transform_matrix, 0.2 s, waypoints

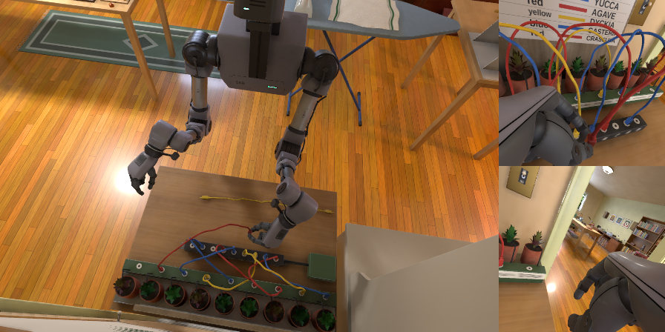R 497 -343 180, 35 -2 -94, 74 -60 29, 10, tips 15 29 124, 22 64 126, 5 43 74, -11 40 66, -27 38 59. L 586 66 147, -18 -67 -72, -98 4 21, 0, tips 14 -36 124, 21 -55 126, 5 -45 63, -12 -43 56, -28 -40 51. Base. Camera 877 65 1158, -48 -4 -87, -15 99 3
right matrix: 0.567 0.745 0.351 0.497 0.800 -0.600 -0.021 -0.343 0.195 0.293 -0.936 0.180; gripper: 0.010; thumb: 0.015 0.029 0.124; index: 0.022 0.064 0.126; middle: 0.005 0.043 0.074; ring: -0.011 0.040 0.066; little: -0.027 0.038 0.059
left matrix: 0.114 -0.977 -0.183 0.586 -0.744 0.038 -0.667 0.066 0.658 0.212 -0.722 0.147; gripper: 0.000; thumb: 0.014 -0.036 0.124; index: 0.021 -0.055 0.126; middle: 0.005 -0.045 0.063; ring: -0.012 -0.043 0.056; little: -0.028 -0.040 0.051
base: 0.000 0.000 0.000

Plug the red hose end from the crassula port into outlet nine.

right matrix: 0.568 0.744 0.352 0.497 0.800 -0.600 -0.021 -0.343 0.196 0.293 -0.936 0.180; thumb: 0.015 0.028 0.124; index: 0.022 0.064 0.125; middle: 0.005 0.043 0.073
left matrix: 0.114 -0.977 -0.183 0.586 -0.744 0.038 -0.667 0.066 0.659 0.212 -0.722 0.147; thumb: 0.020 -0.058 0.116; index: 0.019 -0.031 0.113; ring: -0.012 -0.042 0.056
base: -0.002 -0.010 -0.007
